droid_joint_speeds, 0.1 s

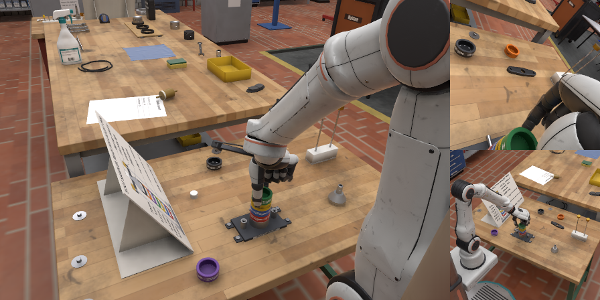R joints -1 1 137 -73 30 90, 525 -60 124, 0 0 -100, 76 -65 0, 35, tips 22 28 177, 21 105 178, 9 64 89, -14 61 80, -31 59 72. Torso joints 505. Base. Camera -100 295 725, 78 -30 -55, -34 -94 3

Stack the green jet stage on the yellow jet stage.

[0.00, 0.00, 0.00, 0.00, 0.00, 0.00, 0.72, -0.001, -0.015, 0.000, 0.000, 0.000, 0.000, 0.000, 0.000, 0.000, 0.000, 0.000, 0.000, 0.000, 0.000, 0.000, 0.000, 0.000, 0.000, 0.00]
